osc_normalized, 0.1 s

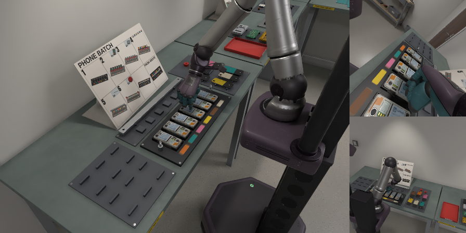R 393 57 28, 0 0 -100, 0 100 0, 0, tips 21 44 80, 17 47 124, 6 44 74, -10 40 66, -22 39 60. Camera 5 819 737, 39 -64 -67, -85 -52 0

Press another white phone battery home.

[-0.001, 0.002, -0.005, 0.000, 0.000, 0.000, 1.00, 0.000, 0.000, 0.000, 0.000, 0.000, 0.000, 0.000, 0.000, 0.000, 0.000, 0.000, 0.000, 0.000, 0.000, 0.000]
